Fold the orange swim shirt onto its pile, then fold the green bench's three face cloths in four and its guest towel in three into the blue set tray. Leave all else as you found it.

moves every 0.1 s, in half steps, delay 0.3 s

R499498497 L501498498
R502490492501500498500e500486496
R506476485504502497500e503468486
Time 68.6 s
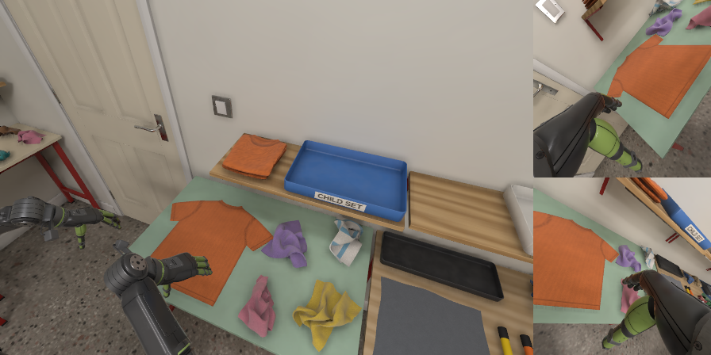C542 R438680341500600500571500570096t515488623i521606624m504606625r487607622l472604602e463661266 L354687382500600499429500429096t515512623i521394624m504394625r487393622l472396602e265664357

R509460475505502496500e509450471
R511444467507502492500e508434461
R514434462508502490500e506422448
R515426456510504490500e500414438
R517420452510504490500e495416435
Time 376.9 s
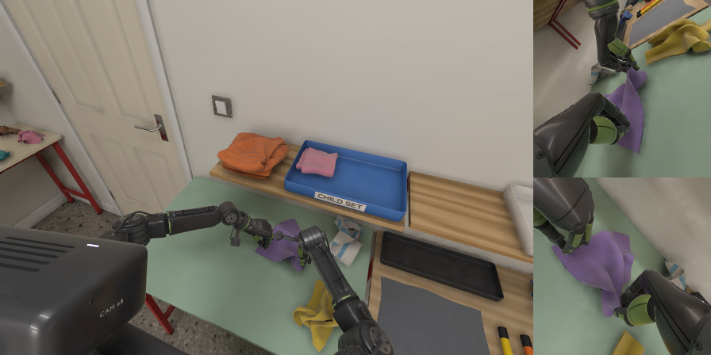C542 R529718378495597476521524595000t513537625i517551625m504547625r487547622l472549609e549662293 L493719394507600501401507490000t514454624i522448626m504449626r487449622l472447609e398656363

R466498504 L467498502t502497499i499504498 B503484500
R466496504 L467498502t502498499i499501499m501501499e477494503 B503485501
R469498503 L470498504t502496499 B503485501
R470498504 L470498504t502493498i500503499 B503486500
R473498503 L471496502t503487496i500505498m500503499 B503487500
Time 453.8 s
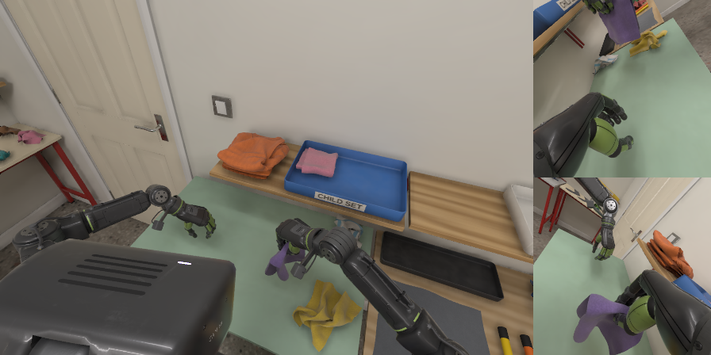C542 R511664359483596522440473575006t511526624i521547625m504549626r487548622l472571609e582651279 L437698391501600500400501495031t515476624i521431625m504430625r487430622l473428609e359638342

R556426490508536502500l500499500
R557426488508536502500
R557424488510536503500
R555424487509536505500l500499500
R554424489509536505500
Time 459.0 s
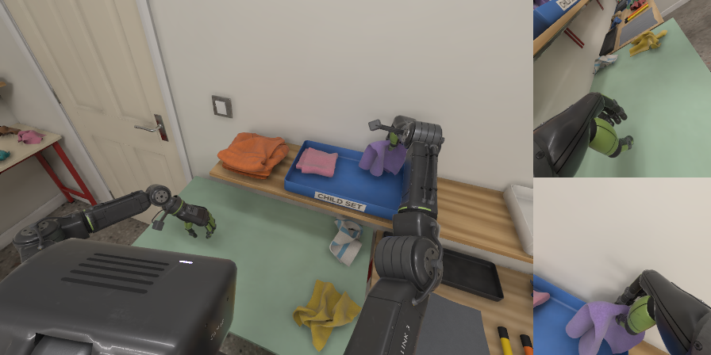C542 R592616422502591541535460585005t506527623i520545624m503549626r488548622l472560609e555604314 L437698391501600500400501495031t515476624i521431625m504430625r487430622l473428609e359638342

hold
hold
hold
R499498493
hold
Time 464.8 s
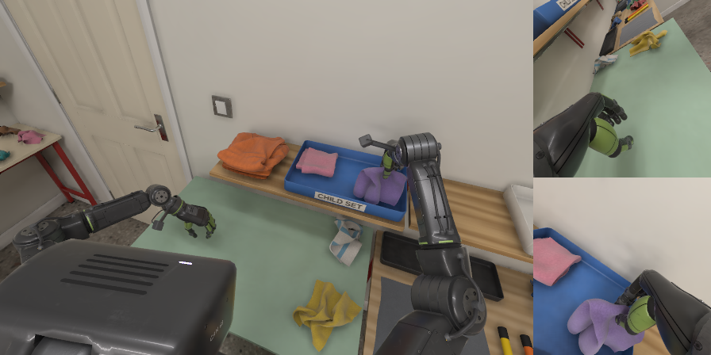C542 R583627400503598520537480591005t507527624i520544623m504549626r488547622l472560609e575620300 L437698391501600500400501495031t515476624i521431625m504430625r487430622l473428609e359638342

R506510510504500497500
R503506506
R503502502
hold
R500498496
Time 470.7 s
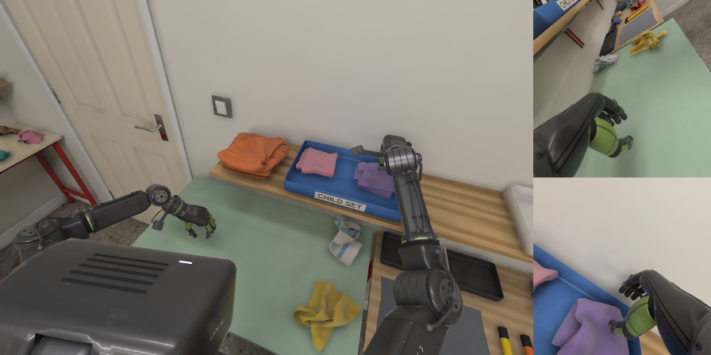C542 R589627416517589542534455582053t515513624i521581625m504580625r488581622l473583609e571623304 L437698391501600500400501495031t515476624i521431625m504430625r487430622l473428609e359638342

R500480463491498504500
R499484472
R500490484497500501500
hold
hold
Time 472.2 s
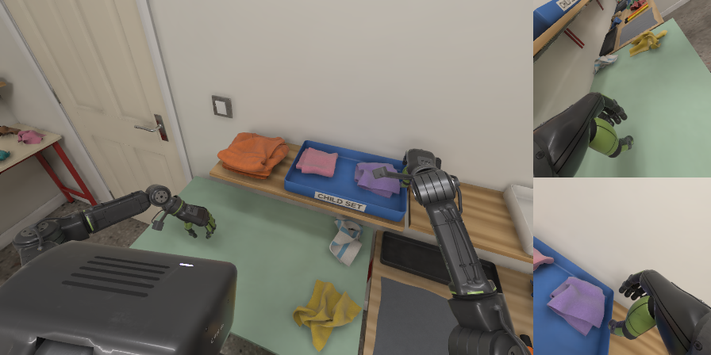C542 R596623388520584550532446578052t515513624i521581625m504580625r488581622l473583609e589630277 L437698391501600500400501495031t515476624i521431625m504430625r487430622l473428609e359638342

hold
R499498497
hold
R498498499t500505500i500495500m500495500r500495500l500495500
R492500510495500502500
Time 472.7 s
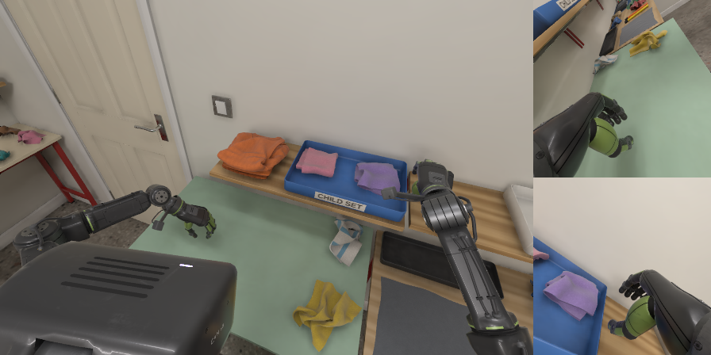C542 R598624382522581554531442575052t515513624i521581625m504580625r488581622l473583609e592632269 L437698391501600500400501495031t515476624i521431625m504430625r487430622l473428609e359638342

R486502522488500505500t500505500i500495500m500495500r500495500l500495500
R478506536483500506500i500499500m499500500l500498500
R471508543477498508500t500510499i500495500m500498500
R469508547475500509500t500503500i500498500m500499500
R469508547476500510500t500509499i500495500m500496500
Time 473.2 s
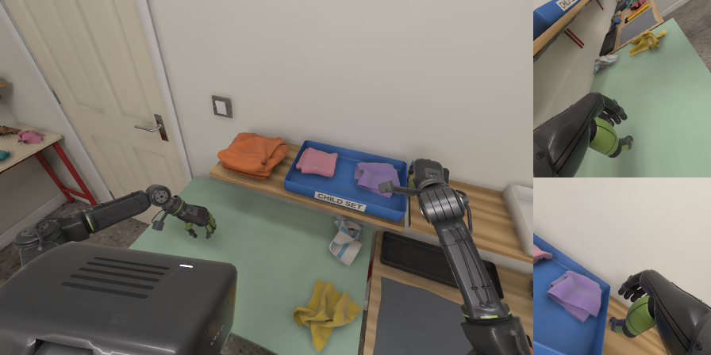C542 R594626388519587546533451580042t516518624i521575625m504575625r488575622l473577609e589631276 L437698391501600500400501495031t515476624i521431625m504430625r487430622l473428609e359638342

R471510548477500508500t499496500i500502500m500501500
R472512546477500508500m500501500
R477522542480500507500
R482530536482500508500
R489530528485500506500
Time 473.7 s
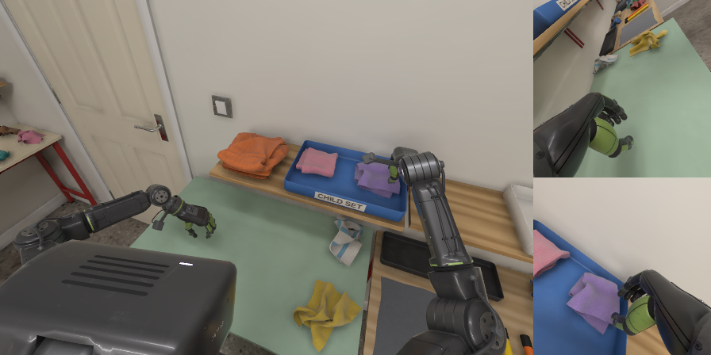C542 R587629399511596527536471589037t515522624i521573625m504574625r488575622l473577609e578623296 L437698391501600500400501495031t515476624i521431625m504430625r487430622l473428609e359638342

R491522520489500503500
R495512509
hold
hold
hold
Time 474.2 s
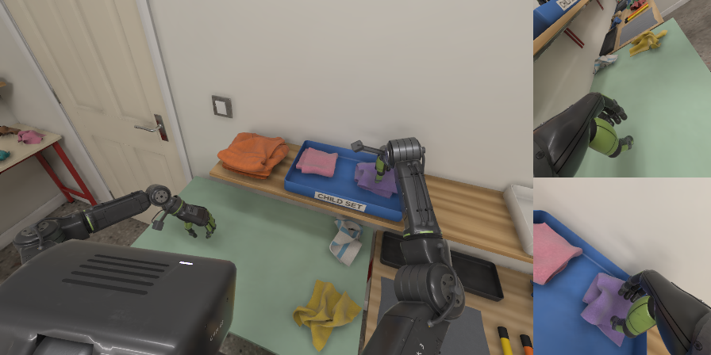C542 R584636407506599514537484592040t515520624i521574625m504574625r488575622l473577609e569620306 L437698392501600500400501495031t515476624i521431625m504430625r487430622l473428609e359638342

R502500497
R501510498
R502522501
R503530502499502502500
R503530502
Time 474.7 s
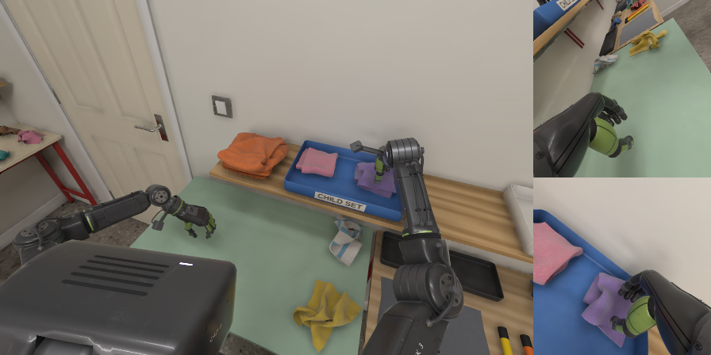C542 R584638407506599515537484592040t515519624i521574625m504574625r488575622l473577609e569621306 L437698391501600500400501495031t515476624i521431625m504430625r487430622l473428609e359638342

R503520499
R502510497
R502504497
R501504498
Rt501499501
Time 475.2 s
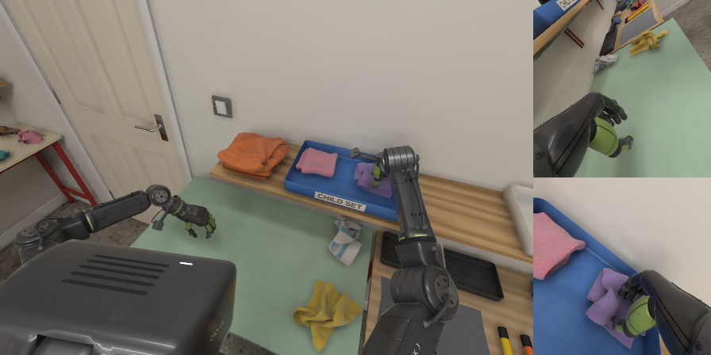C542 R584644408506599514538485591039t515520624i521574625m504574625r488575622l473577609e569624306 L437698391501600500400501495031t515476624i521431625m504430625r487430622l473428609e359638342

Rm500501501
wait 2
R502504497
hold
Rt500505500i500496500m500495500r500495500l500495500
hold
Rt500505500i500496500m500494500r500494500l500495500
Rt500505500i500496500m500494500r500494500l500495500
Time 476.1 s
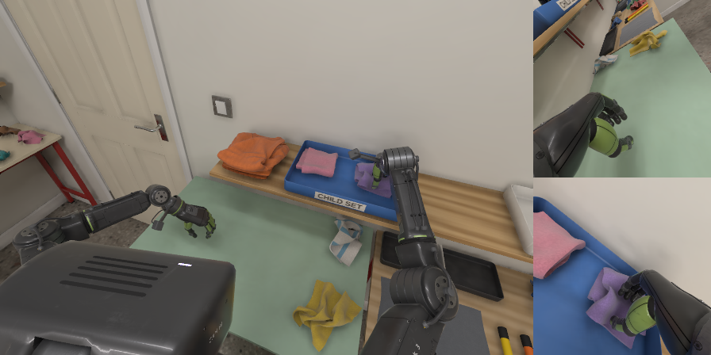C542 R584644408506599514538485591036t515522625i521573625m504572626r488573622l473574609e569624306 L437698391501600500400501495031t515476624i521431625m504430625r487430622l473428609e359638342

R502504497t500505500i500496500m500494500r500494500l500495500
R502506497500500500500t500505499i500495500m500494499r500494500l500495500
Rt500506499i500495500m500494499r500494500l500495500
Rt500506500i500495500m500494500r500494499l500495500
Ri500494500m500494500r500494499l500495500
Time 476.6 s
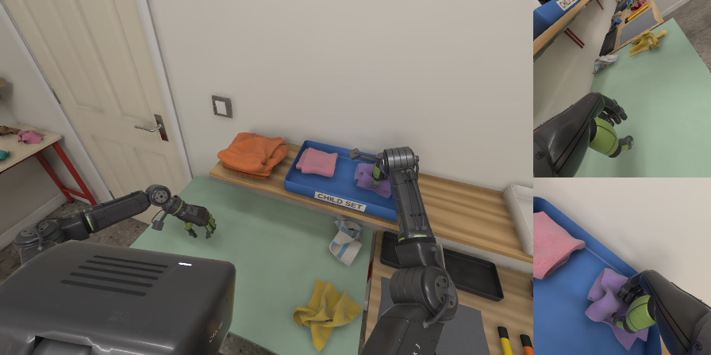C542 R584644408506599515538484591025t515526625i521568625m504566626r488565622l472567609e569624306 L437698391501600500400501495031t515476624i521431625m504430625r487430622l473428609e359638342

Rt500505500i500494500m500494500r500494500l500495500
Rt500508499i500493499m500493499r500495500l500495500
Rt500504499i500492499m500492499r500494500l500495500
Ri500492499m500497499r500493499l500495500
Ri500492499r500493499l500495500
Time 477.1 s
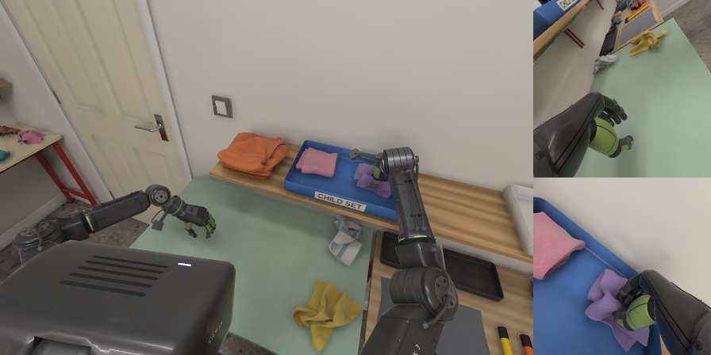C542 R584644408506599515538484591018t515529625i521563626m504561627r488558622l472559609e569624306 L437698391501600500400501495031t515476624i521431625m504430625r487430622l473428609e359638342

R500506496t500507498i500496498m501496498r500497499l500497500
Rt501512497i500495497m501495498
Rt501516496i499493497m500494498
hold
hold
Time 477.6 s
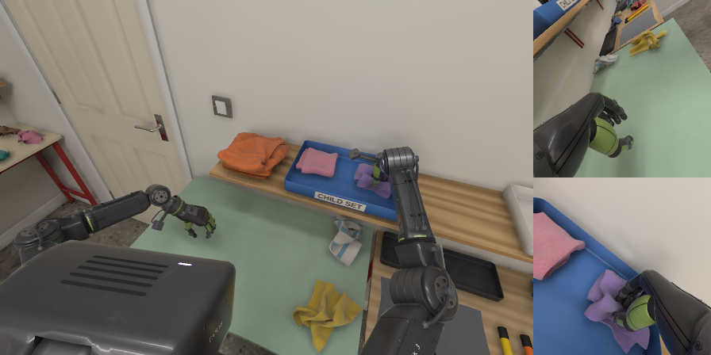C542 R584644408506599515538484591014t514530625i521559625m504558626r487553622l472553609e569624306 L437698391501600500400501495031t515476624i521431625m504430625r487430622l473428609e359638342

hold
Rt502518495i500491498m501494498
R503506495t503525491i500487495m501492496
R503504495t503526491m501491496
Ri499487495r500498499
R500502496
hold
Rt504524491r501497500
Rm500491497l501499500
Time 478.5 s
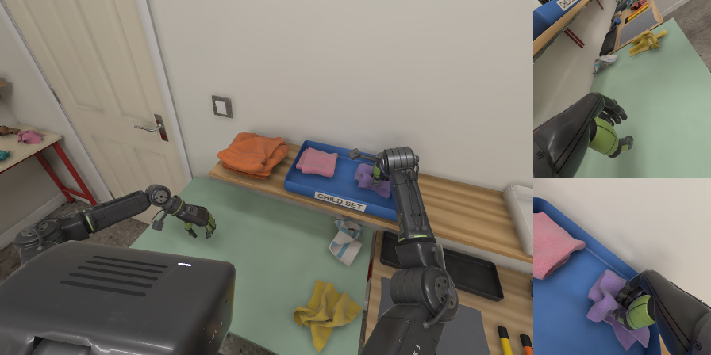C542 R584643408506599515538484591009t514533624i521557625m504557626r487553623l472553609e569624306 L437698391501600500400501495031t515476624i521431625m504430625r487430622l473428609e359638342

R502502497
Rr500497499
Rt504525491i499487496
hold
Ri499487495m501491496l500499500
Rt504526490m501490496r501496499
hold
R502496497500500500500i499487495
R502492497503500499500
R502486497
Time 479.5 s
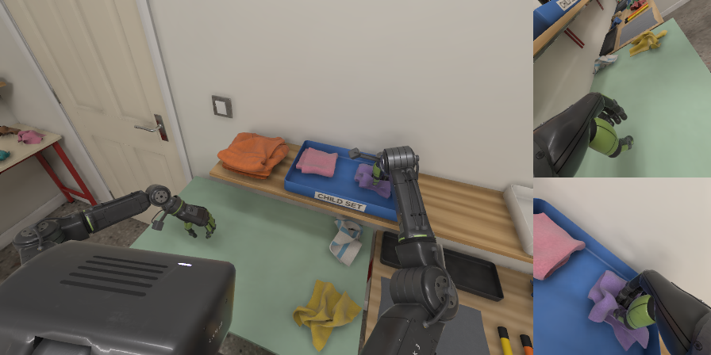C542 R584643408506599515537484591008t514533625i521556626m504556626r487552623l473551609e569624306 L437698391501600500400501495031t515476624i521431625m504430625r487430622l473428609e359638342

R504478497505500498500
R503468499508500498500i499486495l500499500
R501464498508500498500
R502468497505500498500
R502474497505500498500
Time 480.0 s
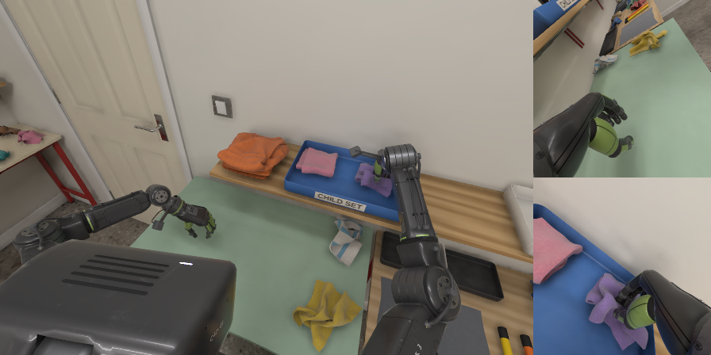C542 R585638409508598519537479591007t514534625i521557626m504556626r487551623l473551609e570623305 L437698391501600500400501495031t515476624i521431625m504430625r487430622l473428609e359638342

R503484499r500497499
R501492498
hold
hold
hold
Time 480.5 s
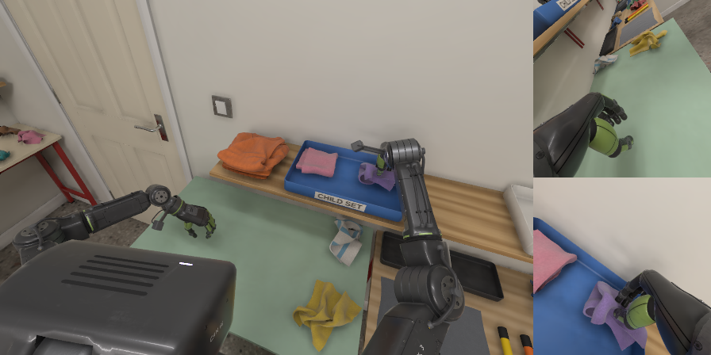C542 R585633409509597522537476590007t514534625i521557626m504556626r487551623l473550609e570621305 L437698391501600500400501495031t515476624i521431625m504430625r487430622l473428609e359638342

R503488499505500498500
R503476502509500496500
R504464505515500494500
R503456506517500494500
R504454505518502492500
R503454506518502492500
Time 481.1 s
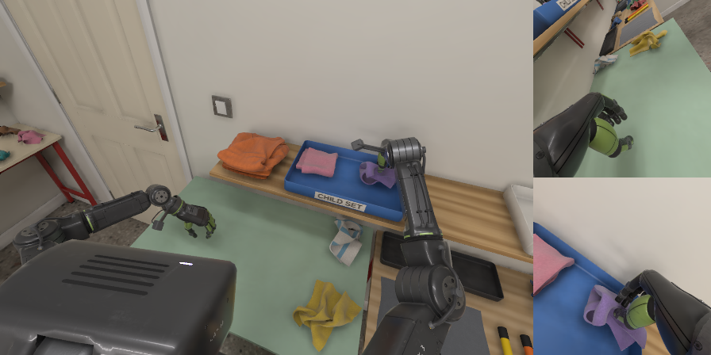C542 R585629410511595528536470588007t514534624i521557626m504556626r487551623l473550609e571621305 L437698391501600500400501495031t515476624i521431625m504430625r487430622l473428609e359638342

R503462506517500494500
R503472504512500495500
R503484499506500497500
R501492498
hold
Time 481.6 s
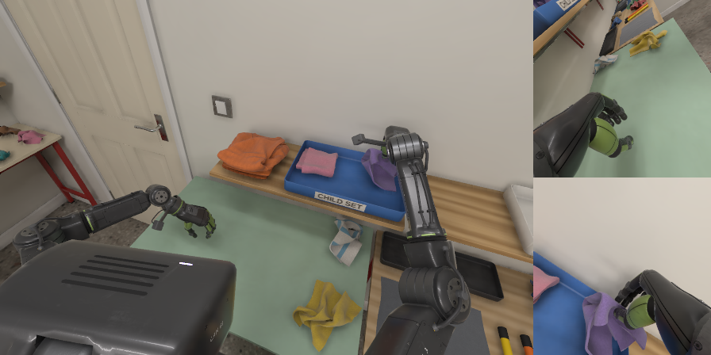C542 R587618413518589542534455582007t514534624i521557626m504556626r487551623l473550609e571620304 L437698391501600500400501495031t515476624i521431625m504430625r487430622l473428609e359638342

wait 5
R499504493499500502500
R499508490496500503500
R497514485494500503500
R495518481494500503500
R493522480494500503500m501490496
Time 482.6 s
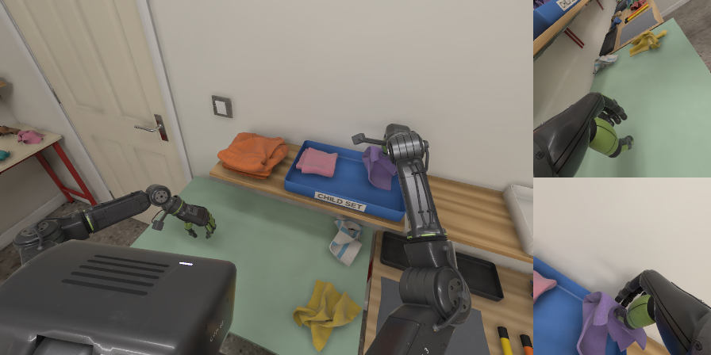C542 R586619413517589541534455583007t514535624i521557626m504556626r487551623l473550609e572620304 L437698391501600500400501495031t515476624i521431625m504430625r487430622l473428609e359638342

R493526480491500504500
R495528481488500505500i499485494
R497530485488500505500e503500499
R496532486488500505500t504526490
R498532487488500505500
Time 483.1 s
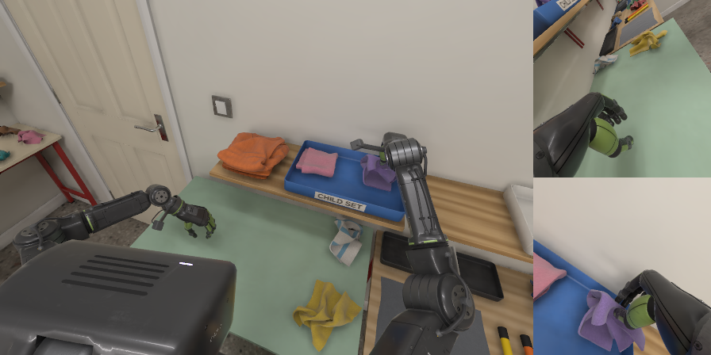C542 R584626408514593534535464586007t514534624i521557626m504555627r487550623l473550609e574623302 L437698391501600500400501495031t515476624i521431625m504430625r487430622l473428609e359638342

R497532489488500505500
R499532493488500505500
R500530496488500505500
R501528498488500505500
R501522498491500504500
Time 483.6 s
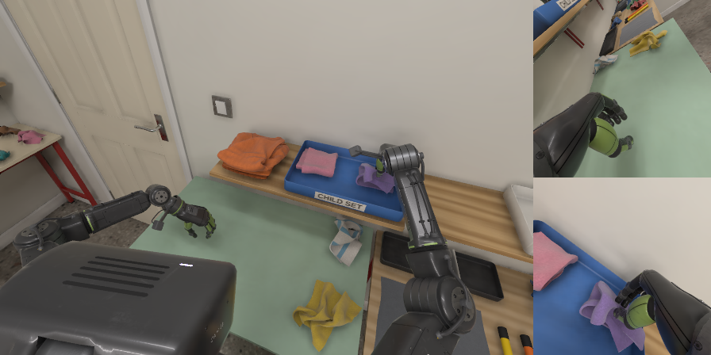C542 R583636406509597523537475590006t514534625i520556626m504555626r487550623l473550609e574624302 L437698391501600500400501495031t515476624i521431625m504430625r487430622l473428609e359639342

R499514497494500503500l500499500
hold
R501502498
hold
hold
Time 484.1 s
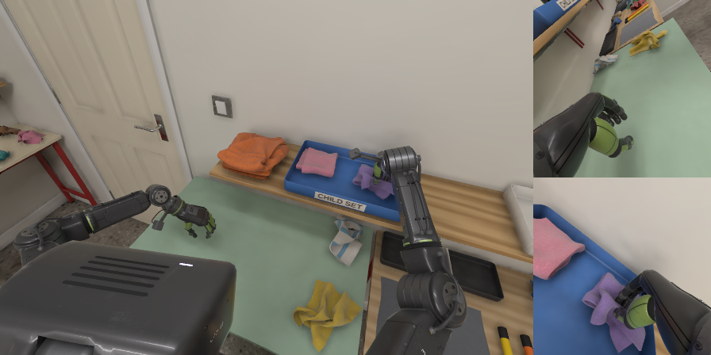C542 R583641405506598516537483591006t514534625i520556626m504554626r487550623l473549609e572624304 L437698391501600500400501495031t515476624i521431625m504430625r487430622l473428609e359639342

Rr500498499
R500494496
R500478496505500498500
R501458494512500495500
R500434491517500494500
R500416488520500493500
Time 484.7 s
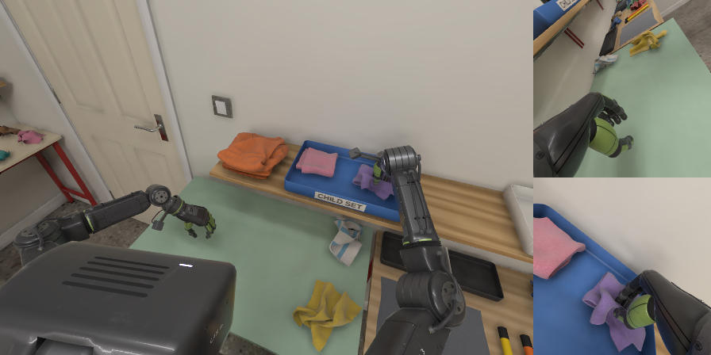C542 R583639406507598517537481591006t514534625i520556626m504554626r487549622l473549609e572624304 L437698391501600500400501495031t515476624i521431625m504430625r487430622l473428609e359639342

R496406486524500490500
R493402480524500490500e515478481
R488402473523500492500e516476479
R486404463521500491500e518478476
R481412455520500493500
